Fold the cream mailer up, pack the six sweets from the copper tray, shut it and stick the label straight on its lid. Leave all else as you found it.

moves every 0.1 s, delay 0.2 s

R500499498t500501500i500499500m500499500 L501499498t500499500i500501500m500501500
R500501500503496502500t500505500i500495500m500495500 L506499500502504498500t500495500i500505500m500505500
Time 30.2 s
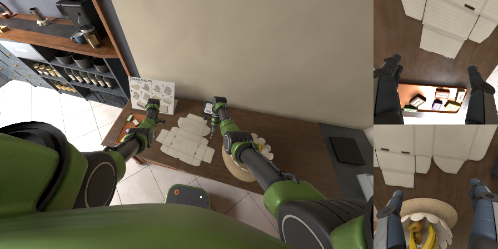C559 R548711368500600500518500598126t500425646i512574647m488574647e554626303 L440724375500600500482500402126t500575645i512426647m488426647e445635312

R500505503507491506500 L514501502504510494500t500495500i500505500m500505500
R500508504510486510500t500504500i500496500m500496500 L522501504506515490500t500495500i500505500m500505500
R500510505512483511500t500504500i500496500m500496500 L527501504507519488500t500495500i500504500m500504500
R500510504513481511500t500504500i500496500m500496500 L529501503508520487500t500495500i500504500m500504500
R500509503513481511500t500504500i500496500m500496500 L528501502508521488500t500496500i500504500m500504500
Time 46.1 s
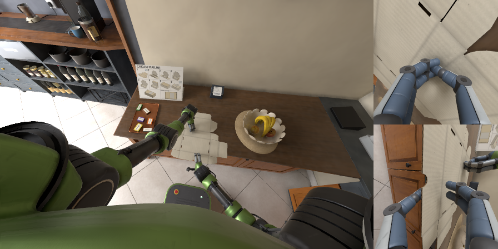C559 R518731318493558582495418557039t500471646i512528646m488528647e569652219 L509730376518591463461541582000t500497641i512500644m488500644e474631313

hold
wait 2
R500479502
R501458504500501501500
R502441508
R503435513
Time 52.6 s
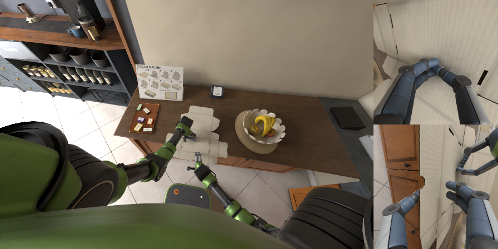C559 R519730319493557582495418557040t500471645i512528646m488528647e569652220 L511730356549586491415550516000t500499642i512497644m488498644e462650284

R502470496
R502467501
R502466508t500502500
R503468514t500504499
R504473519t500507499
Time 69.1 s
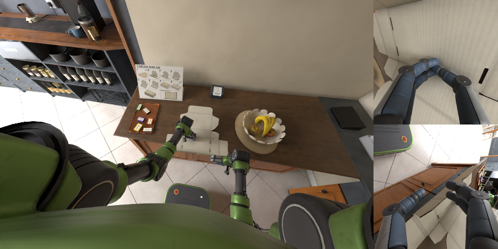C559 R546719309432571520432430520040t500471645i512528646m488528647e552653219 L512730357550586492415551516000t500498642i512497645m488496645e462649284

R486494501503525503500
R485495502503526503500
R485495502503526503500
R485495502504526503500
R486495501504526504500
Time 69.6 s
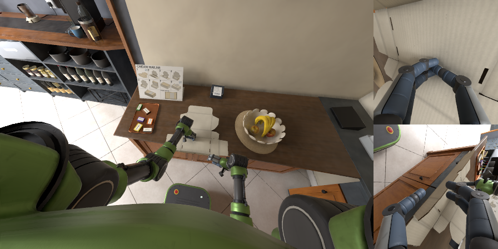C559 R542717310438568539442427535040t500471645i512528646m488528647e552651211 L512730357550586492415551516000t500498642i512497645m488496645e462649284

R485494501504526504500
R485495501503526504500
R484495502503525503500
R484495504503525503500
R482497506503526503500
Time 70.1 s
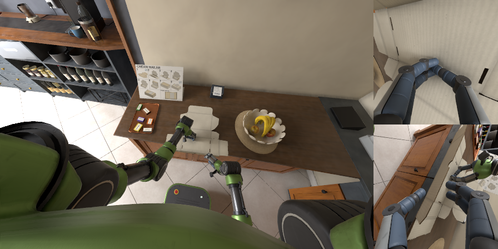C559 R536715311456563564462422551040t500471645i512528646m488528647e559647200 L512730357550586492415551516000t500498642i512497645m488496645e462649285

R478500510503526503500
R470507519503526502500
R464512528503525502500
R471507530502518501500
R484498527
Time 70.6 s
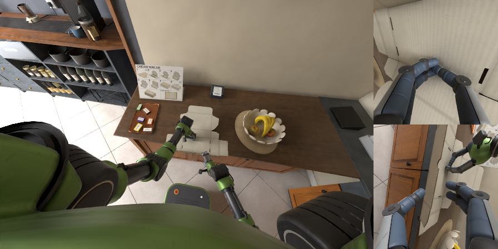C559 R527715316480559578484419557040t500471645i512528646m488528647e570649208 L512730357550586492415550516000t500498642i512497645m488496645e461649285

R497490523
R502487521
R503489522
R502491524
R503493524
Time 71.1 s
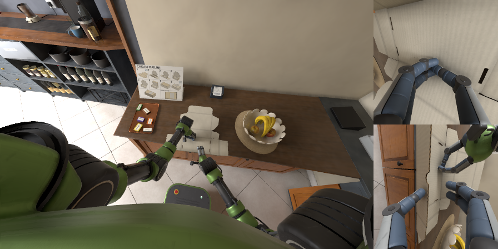C559 R523714326489558581491418557041t500470645i512528646m488528647e567652217 L512730357550586492415551516000t500498642i512497645m488496646e462649284

R503494525t500502500
R503496524
R503499525t500503500
R504504525
R504507524
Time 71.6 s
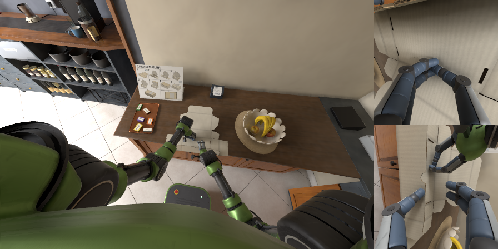C559 R523711335489558581492419557041t500470645i512528646m488528647e563653222 L512730357550586492415551516000t500498642i512497645m488496646e462649284

R503508516
hold
Rt500497501
hold
Rt500496501
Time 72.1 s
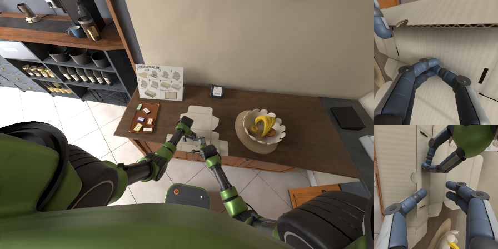C559 R525713342489558581492419557037t500474645i512528646m488528647e559654228 L512730356550586492415551516000t500498642i512497645m488496646e462649284

Rt500496501
Rt500495501
R500501500
hold
Rt500495500
Rt500494500
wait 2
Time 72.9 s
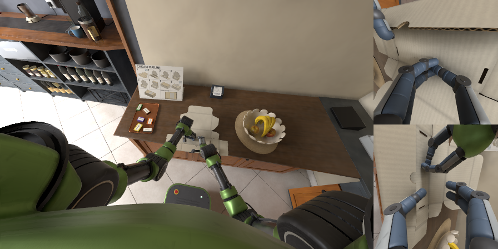C559 R524713343489558581492418557038t500472645i512528646m488528647e559654228 L512730357550586492415551516000t500498642i512497645m488496646e462649284

R501506502t500494501
R502511506
R502516509
R502519509
R502522509t500492502
R502524509t500489503
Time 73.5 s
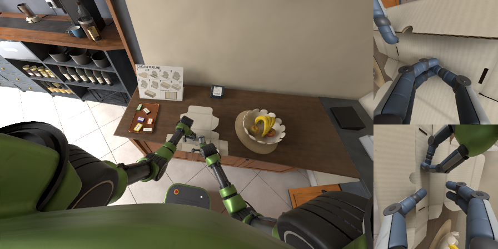C559 R525716346489558581492419557035t500475644i512528646m488528647e558655231 L512730357550586492415551516000t500498642i512497645m488496646e462649285

R501521507t500486503
Rt500481504
Rt500476505
Rt500473506
Rt500470506
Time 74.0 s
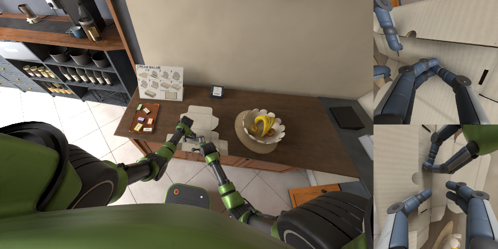C559 R525718348489559580491419559027t500484642i512528646m488528647e557655235 L512730358550586492415550516000t500499643i512497645m488496646e462649286

Rt500467505
Rt500465505
Rt500463504
Rt500461504
Rt500461503
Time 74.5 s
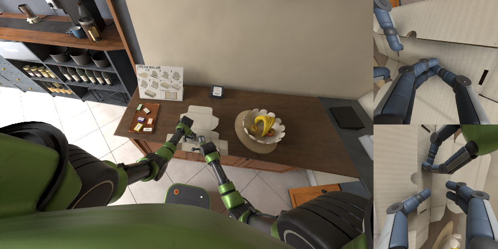C559 R525718348489560580491420559030t500481643i512528646m488528647e557655235 L512730358550586492415550516000t500499643i512497645m488496646e462649286

Rt500461502
Rt500461502
Rt500461501
Rt500461501
hold
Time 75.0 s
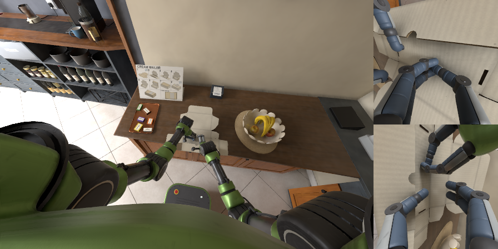C559 R525717349489560579491420559034t500477644i512528646m488528647e557655236 L512730358550586492415550516000t500499642i512497645m488496646e462649286

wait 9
R501517500
R501513499
R501510497
R501508496
R501509495
hold
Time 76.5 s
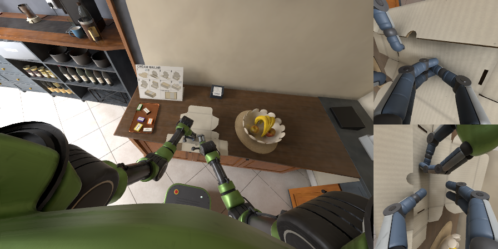C559 R525716348489559580491419559039t500471645i512528646m488528647e557655234 L512730357550586492415550516000t500498642i512496645m488496646e462649285

Rt500470499
Rt500471499
Rt500472499
Rt500473499
hold
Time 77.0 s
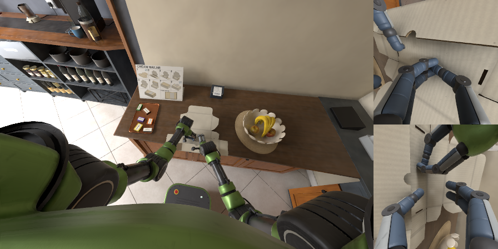C559 R525715348489558581491418557043t500468646i512528646m488528647e558655233 L512730356550586492415551516000t500498642i512496645m488496646e462649285

R501512494t500474499
R500507491t500475499
R500501488t500475500
R500495485t500476500
R500489480t500478499
R502481471500497500500t500482499
R505475462499492500500t500487499
